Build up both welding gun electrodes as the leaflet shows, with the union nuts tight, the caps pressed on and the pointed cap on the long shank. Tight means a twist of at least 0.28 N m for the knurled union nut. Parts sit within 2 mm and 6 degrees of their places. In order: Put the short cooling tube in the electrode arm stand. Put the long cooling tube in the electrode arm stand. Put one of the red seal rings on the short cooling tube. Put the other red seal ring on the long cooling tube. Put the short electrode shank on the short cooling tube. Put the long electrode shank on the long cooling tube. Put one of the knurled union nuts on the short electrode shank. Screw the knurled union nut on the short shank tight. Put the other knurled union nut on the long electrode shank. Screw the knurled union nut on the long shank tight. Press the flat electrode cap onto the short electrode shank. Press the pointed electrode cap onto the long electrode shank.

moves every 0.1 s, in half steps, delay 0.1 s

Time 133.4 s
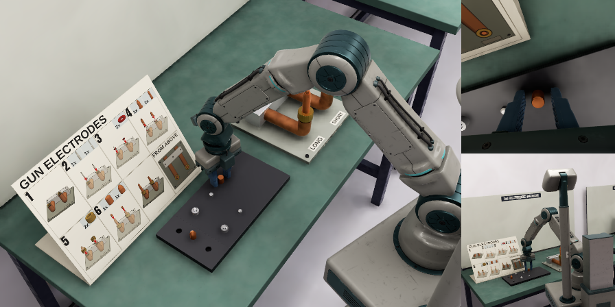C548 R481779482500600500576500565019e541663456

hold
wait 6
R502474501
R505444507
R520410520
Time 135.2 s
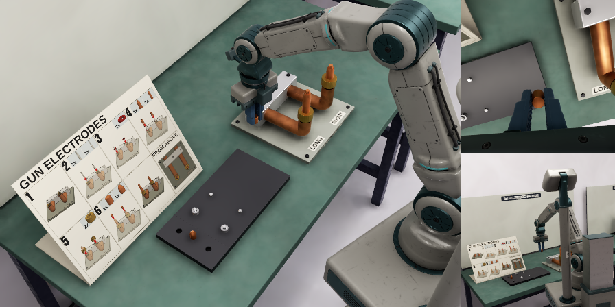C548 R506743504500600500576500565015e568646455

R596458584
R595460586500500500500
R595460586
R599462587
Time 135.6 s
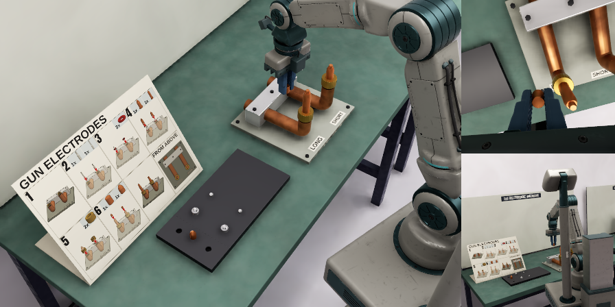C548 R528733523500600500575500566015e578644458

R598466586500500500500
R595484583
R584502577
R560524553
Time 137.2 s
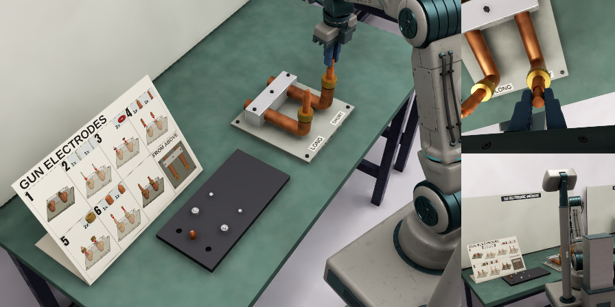C548 R555736546500600500575500566015e582647469

R500518500
R500518500
R500518500
hold
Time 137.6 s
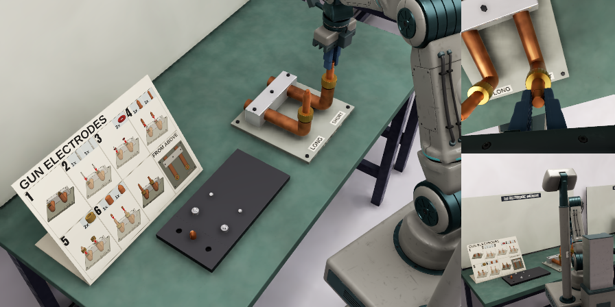C548 R555738546499600501576500566015e582647469

hold
hold
R501506498
R501496498
R501494498498500499500
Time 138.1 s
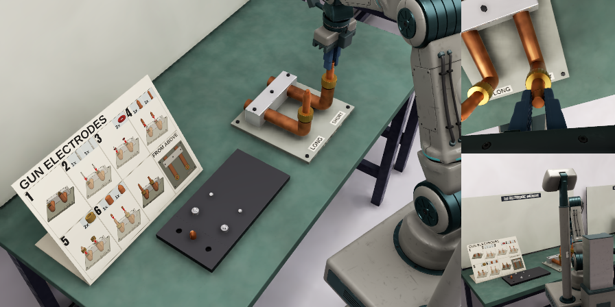C548 R555738546500600500576500566015e582647469

hold
hold
R500496500500500500518
hold
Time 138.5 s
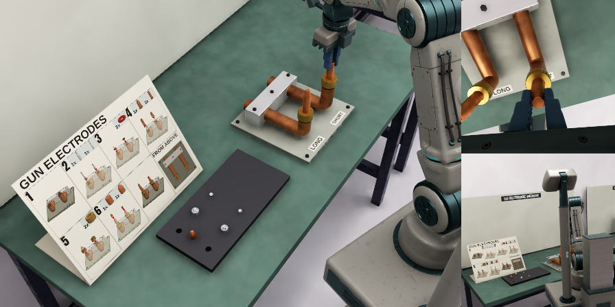C548 R555738546500600500576500565023e582647469

hold
R500494500
R498474496
R492452491
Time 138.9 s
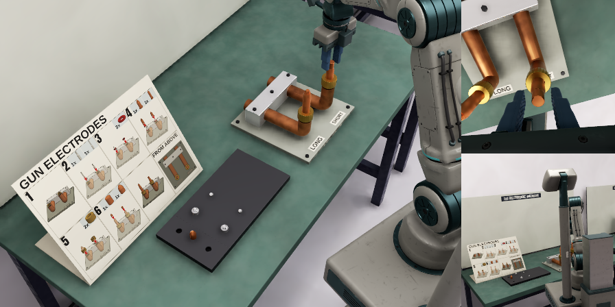C548 R555737546500600500576500565033e582647469

R478444473
R461450454
R440472428
R424496410
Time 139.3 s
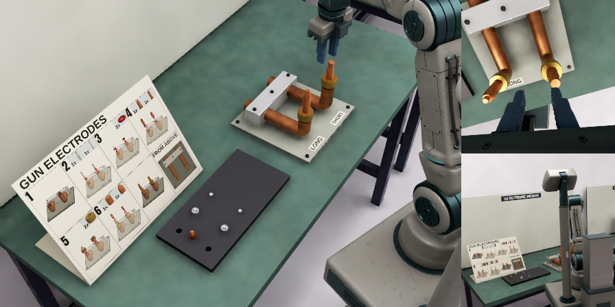C548 R547726537500600500576500565033e583643461

R420518403
R420530403
R421538404
R421542404
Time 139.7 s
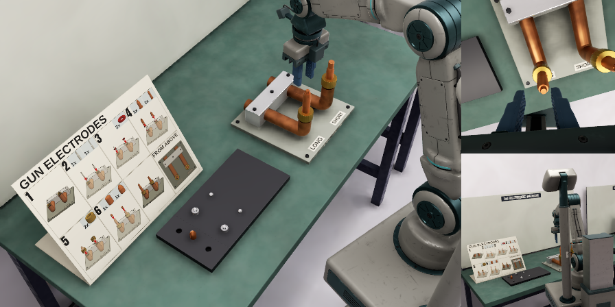C548 R530732517500600500576500565033e581641453

R421542404
R423542406
R421544407
R421544407
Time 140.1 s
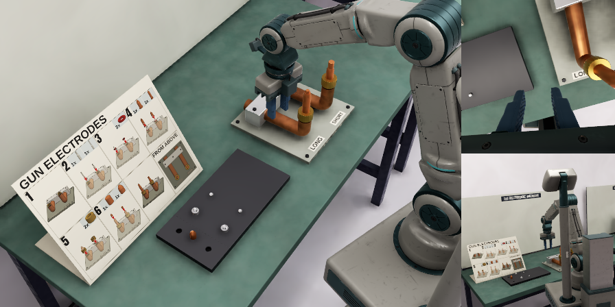C548 R515739500500600500576500565033e577642450

R421544404
R421542404
R423542406
R421542407
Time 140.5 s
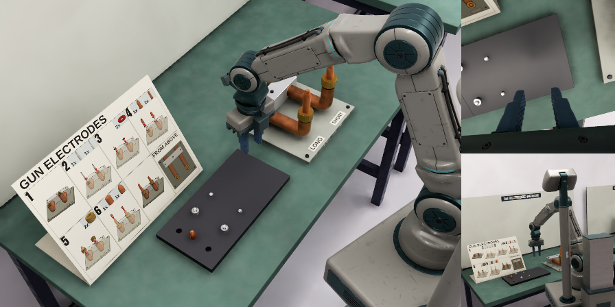C548 R497750478500600500576500565033e565645448

R421544407
R421544404
R421542404
R423542406502500501500
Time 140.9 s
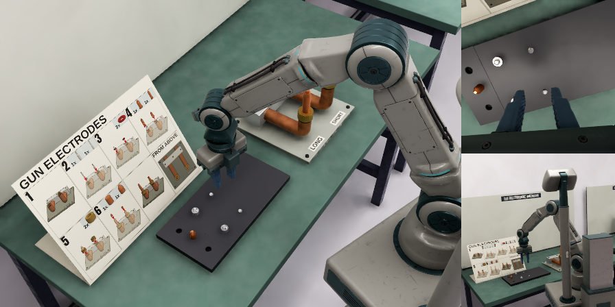C548 R482758461500600499576500565033e555650446

R426546411
R432548419
R451544440
R469536463
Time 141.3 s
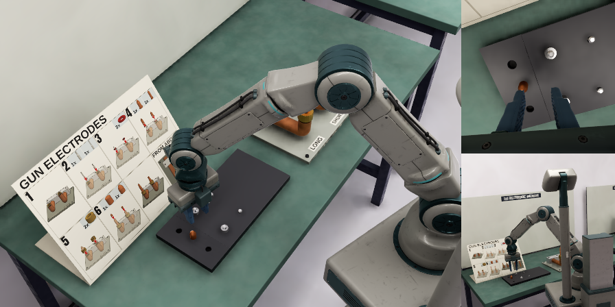C548 R467767443500600500576500565033e541658440

R487522484
hold
R500500500
hold
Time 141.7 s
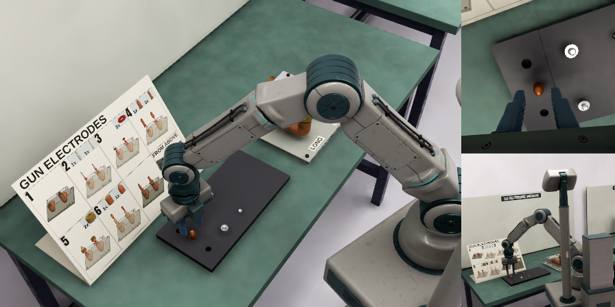C548 R464771440500600500576500565033e536662438

R500502500
R503518500
R504534498
R503540500
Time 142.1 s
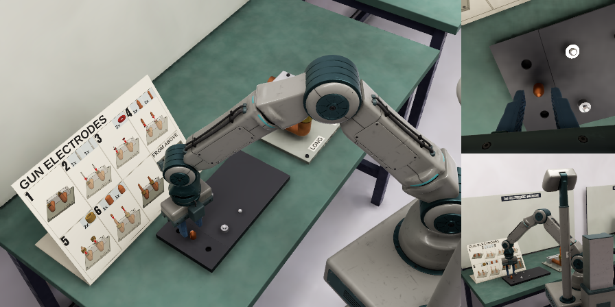C548 R464773440500600500576500565033e536663438

R502534501500498500500
R502520501
hold
hold
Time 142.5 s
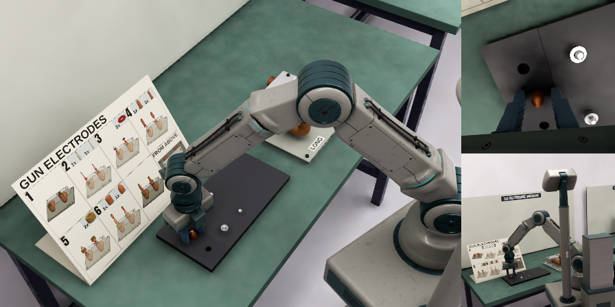C548 R465779440500600500575500566033e533666439

R500498500500500500467
hold
hold
hold
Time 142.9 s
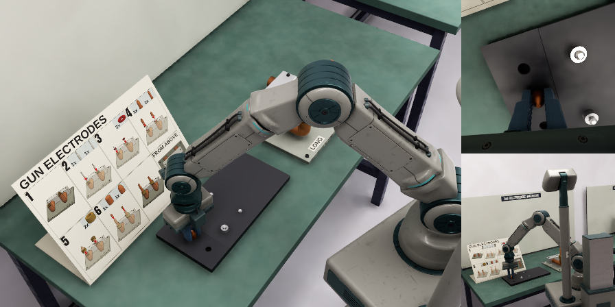C548 R465779440500600500575500566015e533666439

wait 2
R508476506
R517452520
R541438548
R561438573
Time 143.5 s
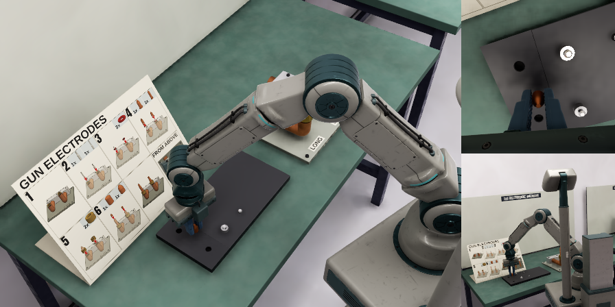C548 R467773442500600500575500566015e536663439

R575442587
R581446593
R583450594
R582452595
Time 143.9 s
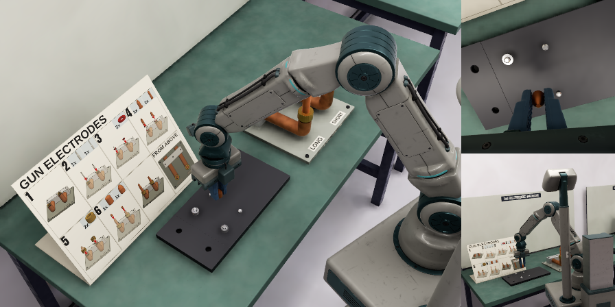C548 R483761460499600500575500566015e550652445

R582452595
R582450595498502499500
R582450595
R582452595
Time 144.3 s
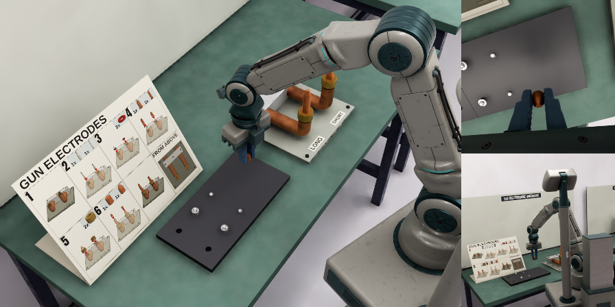C548 R500751480499600500576501565015e565645448

R580452594
R582452595
R582452595
R582452595
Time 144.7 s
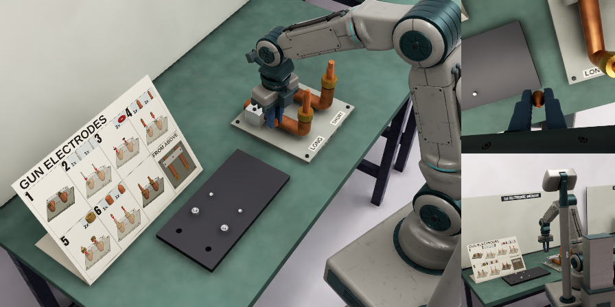C548 R517741499500600500576501566015e576642450

R577454592
R574462586
R558482568
R539500546
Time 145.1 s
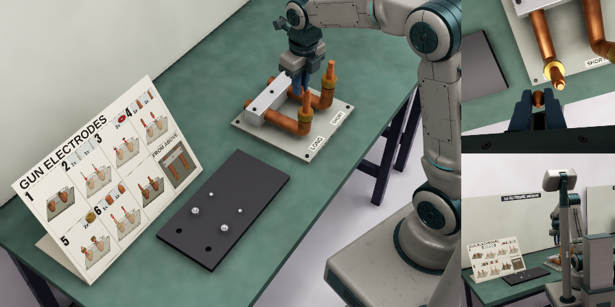C548 R535732519500600500576500565015e582641453

R519506521
hold
R500500500
hold
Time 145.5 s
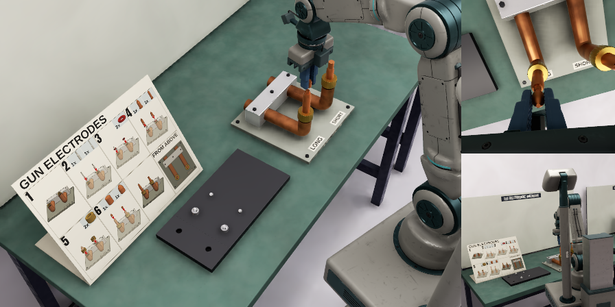C548 R537733522500600500576500566015e582642455

hold
hold
R500508500
R500516500
R501520498
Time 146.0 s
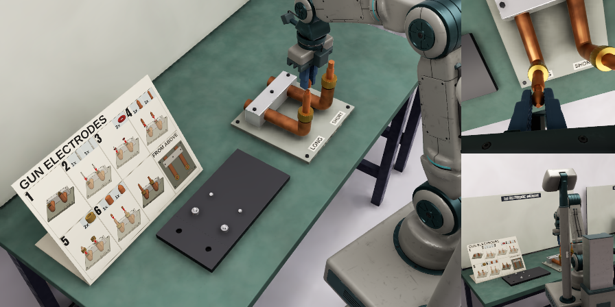C548 R537734522500600500576500566015e582642455

R501518498
R500518500
R500518500
R500518500
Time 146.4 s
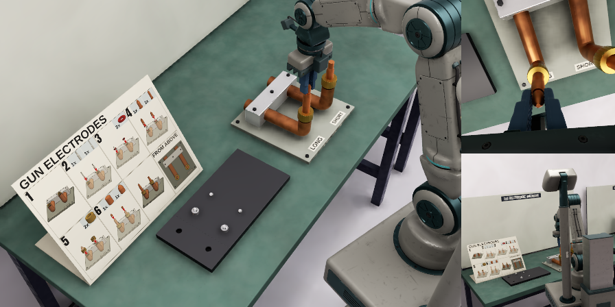C548 R537738522500600500576500565015e581642456

R500518500
R500518500
R500518500
hold
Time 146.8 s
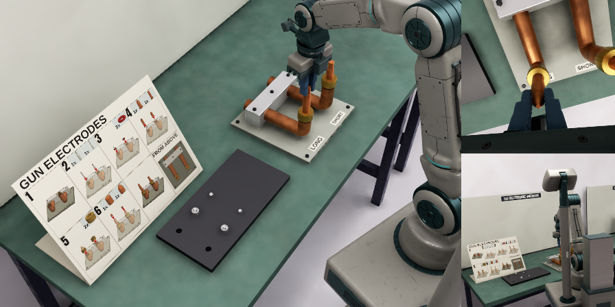C548 R537739522500600500576500565015e581642456

hold
R500506500
R500496500
R500494500
hold
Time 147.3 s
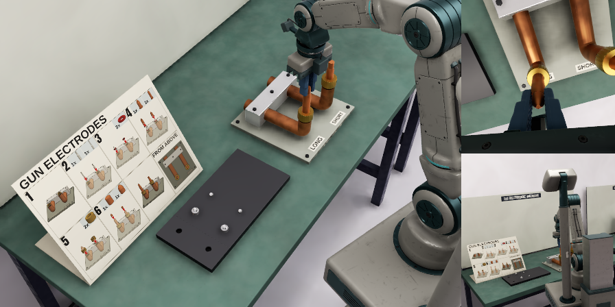C548 R537739522500600500576500565015e581642456

hold
R500496500500498500540
R500496500500500500540
R500496500500500500534
R500496500
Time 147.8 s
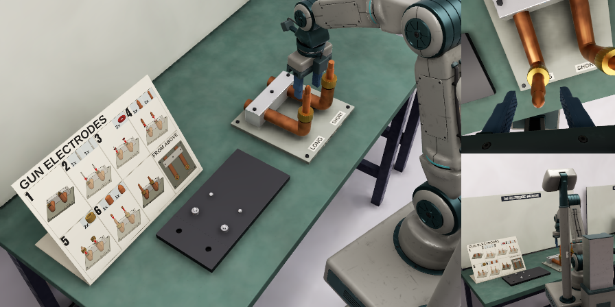C548 R537738522500600500576500565055e581642456

R500476500
R500452500
R500428500
R500420500
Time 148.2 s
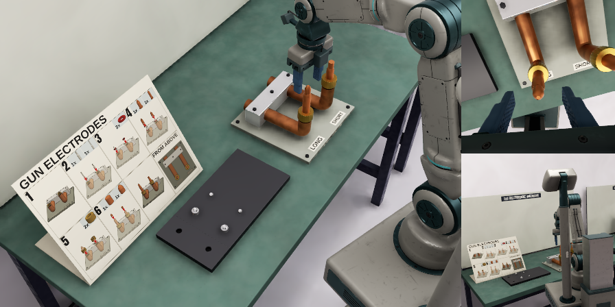C548 R537732522500600500575500566060e582642455

R500426500
R500446500
R500470500
hold
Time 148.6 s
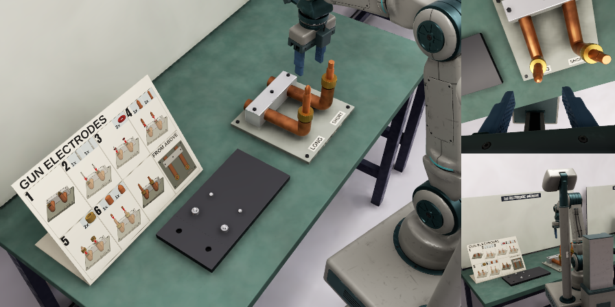C548 R537718522500600500575500566060e585640451

hold
hold
hold
hold
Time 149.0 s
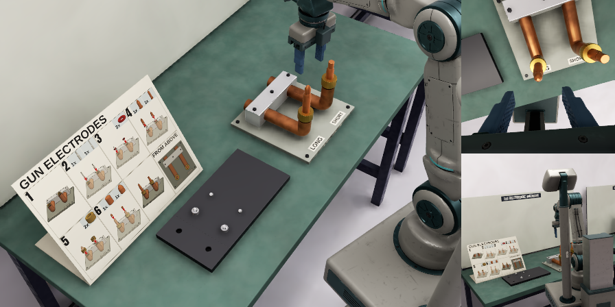C548 R537718522500600500575500566060e585640451

hold
hold
hold
hold
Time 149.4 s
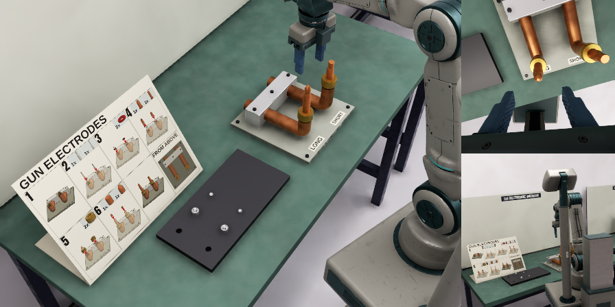C548 R537718522500600500575500566060e585640451

done
